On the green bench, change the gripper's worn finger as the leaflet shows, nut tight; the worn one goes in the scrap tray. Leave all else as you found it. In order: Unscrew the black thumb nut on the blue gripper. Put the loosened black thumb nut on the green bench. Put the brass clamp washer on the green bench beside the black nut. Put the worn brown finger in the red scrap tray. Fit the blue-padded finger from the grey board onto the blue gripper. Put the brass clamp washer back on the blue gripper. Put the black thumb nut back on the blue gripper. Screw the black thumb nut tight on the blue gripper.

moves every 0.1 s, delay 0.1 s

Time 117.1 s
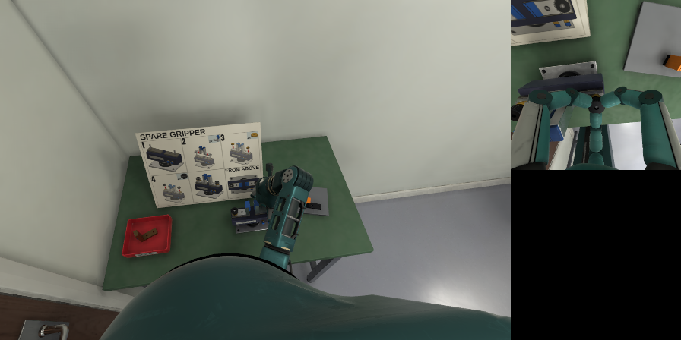C555 R510692341500600499585499448016t500485634i515509634m486508634e504646272

R500498499501525500500
R500498501501517500500
R501497501500512500500
R501497501500511500500t500521483m524486475
R501498501500510500500
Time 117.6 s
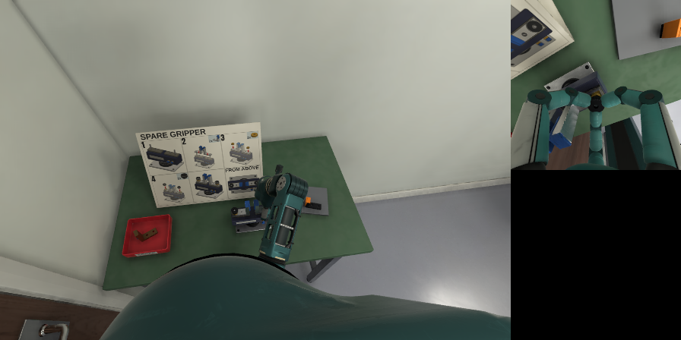C555 R510692341500600500563500423016t500483635i515509634m487507634e501648267

R501498500501510499500
R500500499500499500500
hold
hold
hold
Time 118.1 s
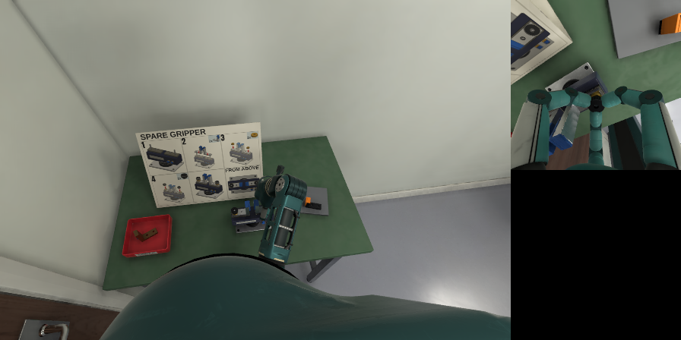C555 R509692341499600500561500421015t500484634i515509634m488507634e501649266

hold
Rt500516487i478487481m519489483
Rt500506496i491494495m508496495
Rt500499500i499499500m501500500
Rt500499500i499500500m499500500
Rt500499499i500500499m499501499
Rt500499499i501500499m499501499
Rt500495500i504502500m494503500
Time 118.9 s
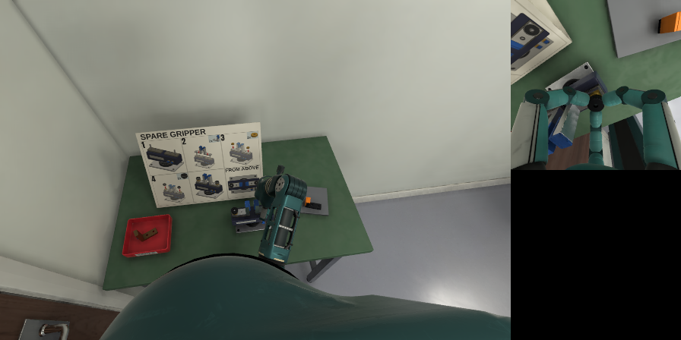C555 R510692341500600500560500420020t500480635i517510635m486508635e501649266

R500500500t500487503i511506501m487507502
Rt500486503i513508504m486508503
Rt500492502i508505502
hold
Rm499501501
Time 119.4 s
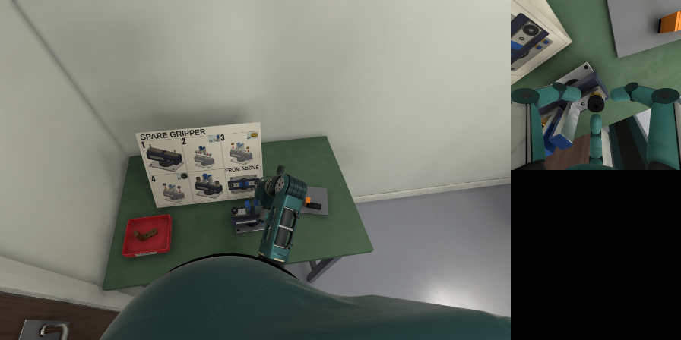C555 R510692341500600500560500420049t500467638i528516638m473516637e501649266

hold
R500498500
R500495500
R500492500
R499489500
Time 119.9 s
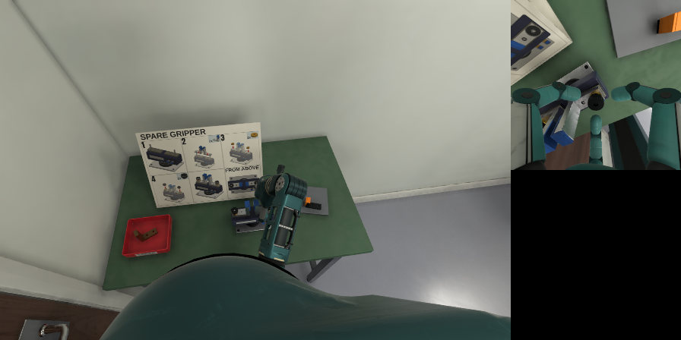C555 R510691341500600500560500420050t500467638i529517637m471517638e501648266

R500486500
R500483500
R502479498
R504475494
R509472487
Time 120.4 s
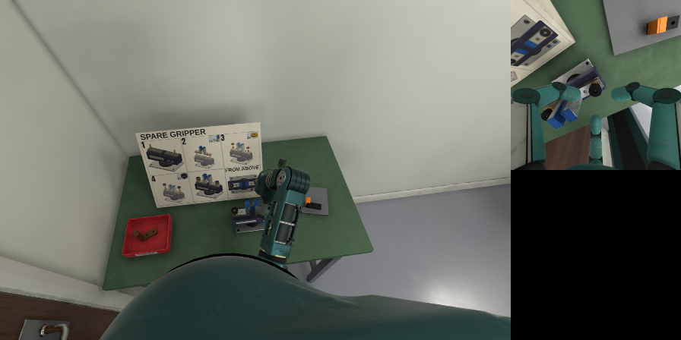C555 R510681340500600500560500420050t500467638i529517637m471517638e501648268

R515471480
R518473477499499500500
R517477478
R513483483
R508488489
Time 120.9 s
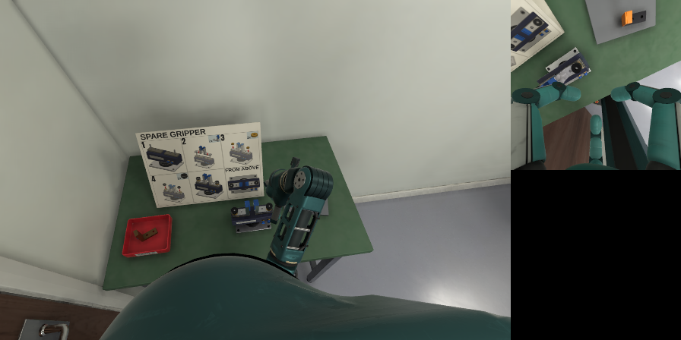C555 R518667330500600500561500420050t500467638i529517637m471517638e505648268

R503494495
R501498499
hold
hold
hold
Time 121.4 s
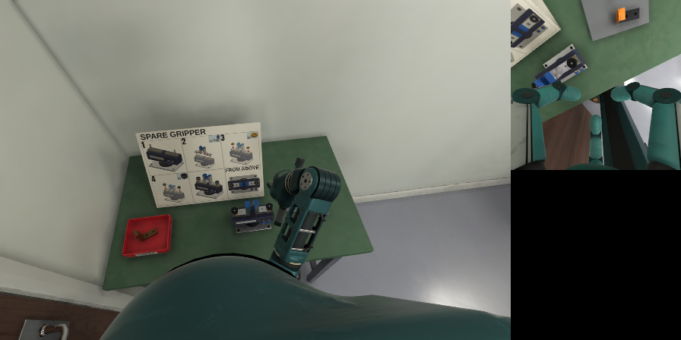C555 R520664328500600499561500421050t500467638i529517637m471517638e506647268

hold
hold
hold
hold
hold
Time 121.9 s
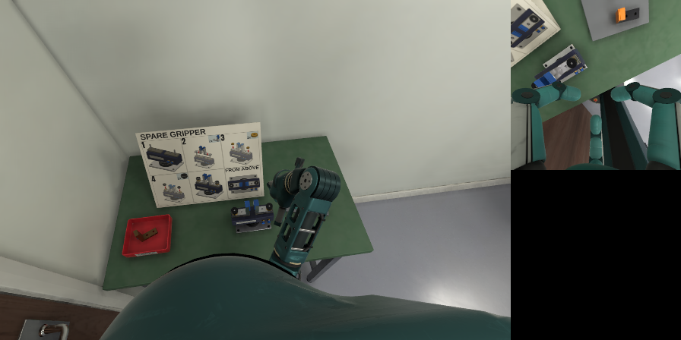C555 R520664328500600499561500421050t500467638i529517637m471517638e506647268

hold
hold
hold
hold
hold
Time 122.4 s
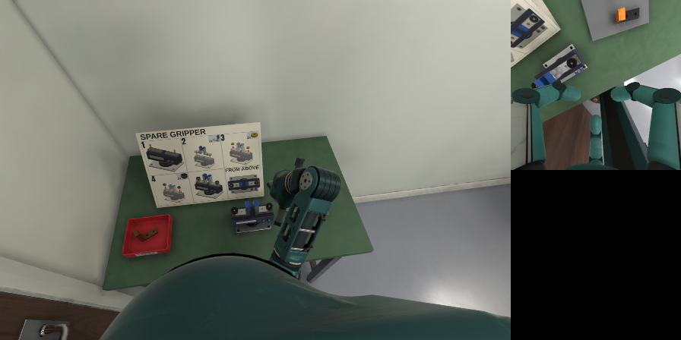C555 R520664328500600499561500421050t500467638i529517637m471517638e506647268

done
